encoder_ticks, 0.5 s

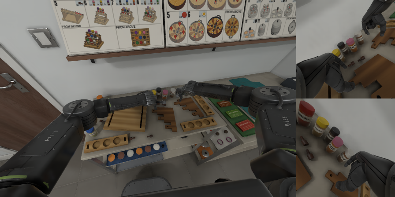R joints 85 49 -111 81 55 -37 49, 628 -300 74, 1 -10 -100, 99 10 0, 30, tips 13 9 104, 14 67 105, 6 36 58, -8 34 50, -18 33 45. L joints 72 6 -96 75 40 -55 81, 569 -113 75, -3 -20 -98, -99 16 -1, 29, tips 13 -11 104, 13 -67 106, 6 -37 57, -8 -34 51, -18 -33 45. Torso joints 730. Base. Camera 134 -11 620, 68 -8 -73, -11 -99 0
3012,2603,780,2973,2675,1624,2601,30,13,9,104,14,67,105,6,36,58,-8,34,50,-18,33,45,2872,2112,953,2903,2504,1421,2969,29,13,-11,104,13,-67,106,6,-37,57,-8,-34,51,-18,-33,45,730,0,0,2048

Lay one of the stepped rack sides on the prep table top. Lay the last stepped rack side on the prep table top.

3117,2710,796,3147,2713,1510,2578,30,12,9,104,13,68,105,5,36,61,-8,35,54,-17,33,50,2952,2156,989,3073,2556,1294,3011,30,13,-10,104,13,-68,105,5,-37,61,-8,-34,54,-18,-33,48,729,0,0,2048
